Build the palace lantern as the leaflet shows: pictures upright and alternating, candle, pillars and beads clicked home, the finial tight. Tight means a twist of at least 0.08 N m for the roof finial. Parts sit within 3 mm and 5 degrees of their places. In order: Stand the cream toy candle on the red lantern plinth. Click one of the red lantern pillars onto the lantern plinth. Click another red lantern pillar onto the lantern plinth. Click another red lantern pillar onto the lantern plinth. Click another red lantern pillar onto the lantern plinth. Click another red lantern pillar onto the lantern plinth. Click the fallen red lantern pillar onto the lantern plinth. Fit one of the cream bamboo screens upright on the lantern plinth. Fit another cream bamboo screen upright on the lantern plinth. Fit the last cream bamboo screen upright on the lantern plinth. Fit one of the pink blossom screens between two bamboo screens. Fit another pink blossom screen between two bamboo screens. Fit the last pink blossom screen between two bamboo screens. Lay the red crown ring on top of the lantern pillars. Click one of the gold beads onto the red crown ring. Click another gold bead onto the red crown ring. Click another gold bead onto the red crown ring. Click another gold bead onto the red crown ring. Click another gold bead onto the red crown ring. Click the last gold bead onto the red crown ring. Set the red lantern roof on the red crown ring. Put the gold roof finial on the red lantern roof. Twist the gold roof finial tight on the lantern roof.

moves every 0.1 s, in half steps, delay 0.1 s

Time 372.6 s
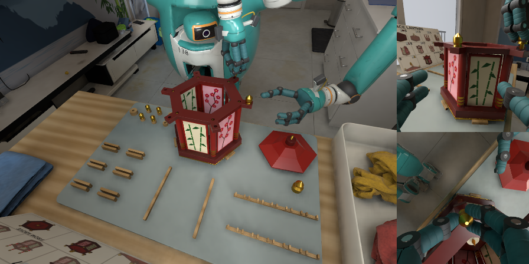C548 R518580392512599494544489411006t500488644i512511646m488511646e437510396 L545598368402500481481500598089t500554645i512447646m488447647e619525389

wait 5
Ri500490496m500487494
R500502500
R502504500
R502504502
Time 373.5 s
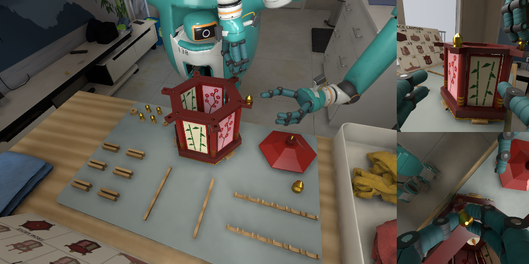C548 R518580392512599494544489411006t500488644i512511646m488511646e437510396 L545598368402500481481500598089t500554645i512447646m488447647e619525389

R500502502
R500502500
R500504500
R500506500
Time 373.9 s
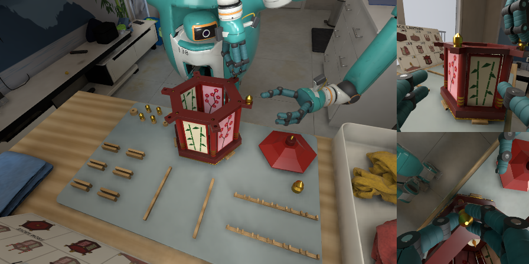C548 R518581392512599494544489411006t500488644i512511646m488511646e438510395 L545598368402500481481500598089t500554645i512447646m488447647e619525389

R500506500
R500506500
R500506500
R500506500
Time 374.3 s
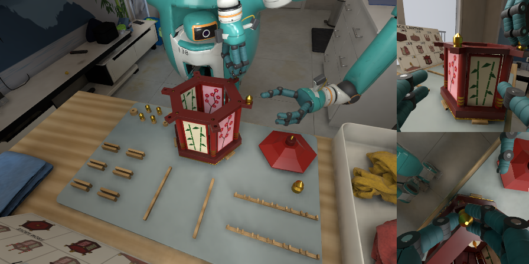C548 R518582392512599494544489411006t500488644i512511646m488511646e438511395 L545598368402500481481500598089t500554645i512447646m488447647e619525389

R500504500
R500504500
hold
R500504500
hold
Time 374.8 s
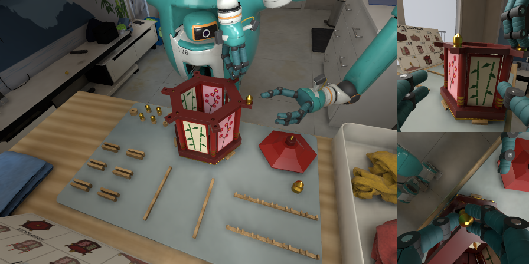C548 R518583392512599494544489411006t500488644i512511646m488511646e438512395 L545598368402500481481500598089t500554645i512447646m488447647e619525389

hold
hold
hold
hold
hold
hold
R500500500
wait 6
R502498500
hold
R500498500
hold
R500498500
hold
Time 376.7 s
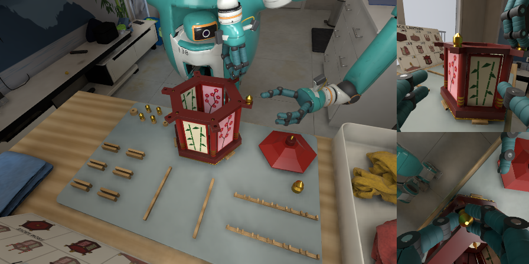C548 R518583392512599494544489411006t500488644i512511646m488511646e438511395 L545598368402500481481500598089t500554645i512447646m488447647e619525389

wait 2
Rt500508497i500495498m500493497
Rt500500501i500499500m500499500
Rt500498500i500501500m500501500
Rt500498500i500503500m500503500
Rt500497499i500504499m500504499
Rt500495500i500505500m500506500
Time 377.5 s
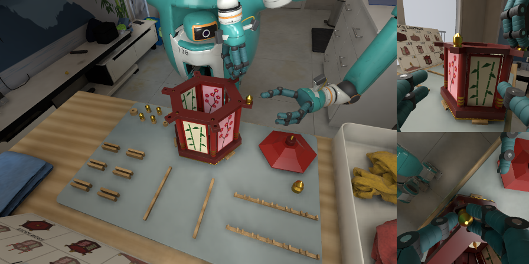C548 R518583392512599494544489411011t500485645i512513646m488513646e438511395 L545598368402500481481500598089t500554645i512447646m488447647e619525389

Ri500506500m500506500
Ri500504501m500504501
hold
hold
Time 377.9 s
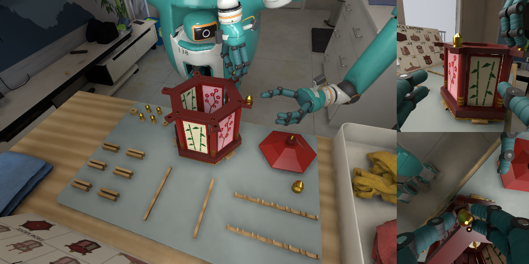C548 R518583392512599494544489411022t500481645i512519646m488519647e438511395 L545598368402500481481500598089t500554645i512447646m488447647e619525389

R500492500
R500478500
R496462500t500499500
R490450500
R466458500500500502500
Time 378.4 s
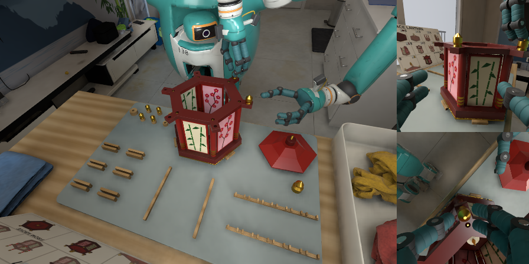C548 R518577392512599493544489411022t500480645i512519647m488520647e436508396 L545598368402500481481500598089t500554645i512447646m488447647e619525389

R432478503502500504500
R408494501
R398498499502500504500e408498523
R398500501502500504500
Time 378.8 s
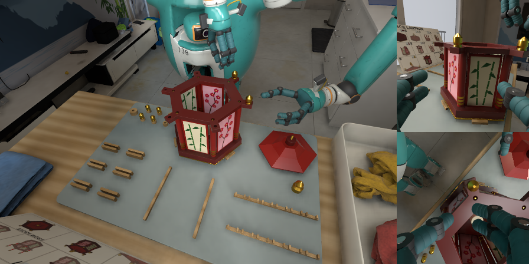C548 R502572392510599494544490411023t500480645i512519647m488520647e420507400 L545598368402500481481500598089t500554645i512447646m488447647e619525388

R400500503502500504500
R400502503504500504500
R400500501504500504500
R398502501502500506500e419502551
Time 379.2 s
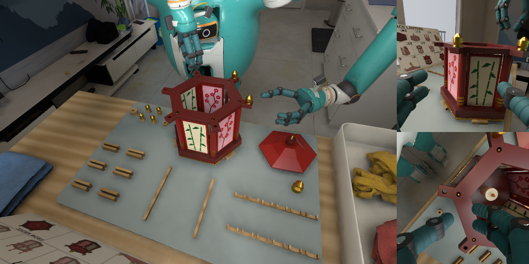C548 R481572393508600496544493411023t500480645i512519647m488520647e400509408 L545598368402500481481500598089t500554645i512447646m488447647e618525388

R400504503502500506500
R406512503
R412528501502502504500
R420548499502502506500
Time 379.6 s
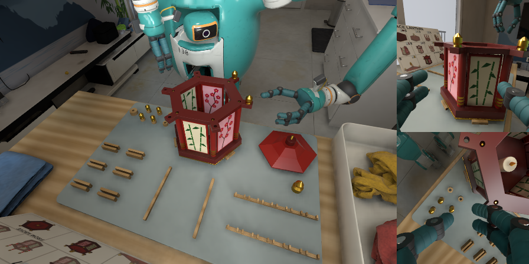C548 R459574393505600497544495410023t500480645i512519647m488520647e384511420 L545598368402500481481500598089t500554645i512447646m488447647e619525389

R430564499502500506500
R444574499502500504500
R458584500502500504500e480540512
R476590500502500504500
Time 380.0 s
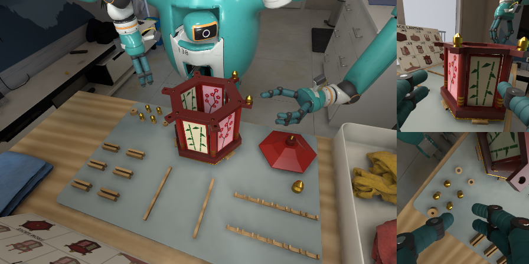C548 R445589393502600499544498410023t500480645i512519647m488520647e377520425 L545598368402500481481500598089t500554645i512447646m488447647e619525389

R492594500
R502592500500500502500
R504582500500500502500
R504570500
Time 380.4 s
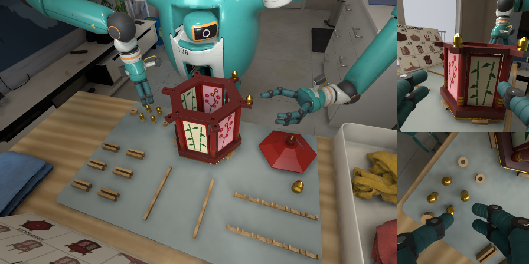C548 R444609393500600500544500410023t500480645i512519647m488520647e378532422 L545598368402500481481500598089t500554645i512447646m488447647e619525388

R504556500e508530488
R502540498
R502524498
R500512500
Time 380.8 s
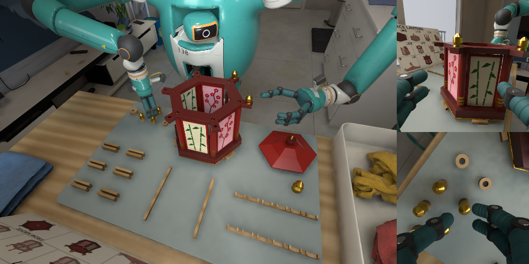C548 R444620393500600500544500410023t500480645i512519647m488520647e379537420 L545598368402500481481500598089t500554645i512447646m488447647e619525389

hold
R500502500
R500500500
hold
hold
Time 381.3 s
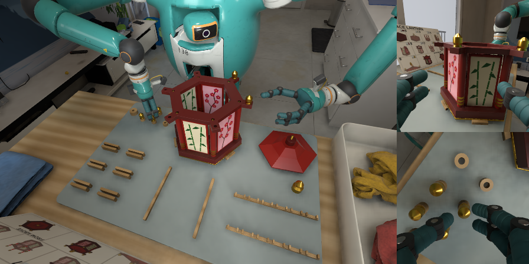C548 R444621393500600500544500410023t500480645i512519647m488520647e379537420 L545598368402500481481500598089t500554645i512447646m488447647e619525389

R500504500
R502508500
R502512500
R500514500
R500514500
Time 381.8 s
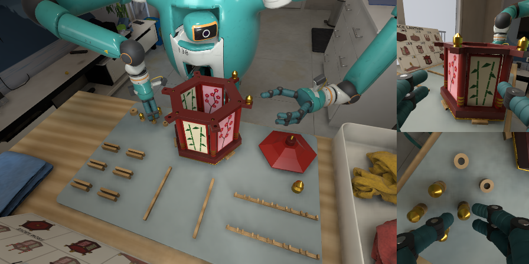C548 R444622393500600500544500410023t500480645i512519647m488520647e379538420 L545598368402500481481500598089t500554645i512447646m488447647e619525389

R500512500
R500510500
R500506502
hold
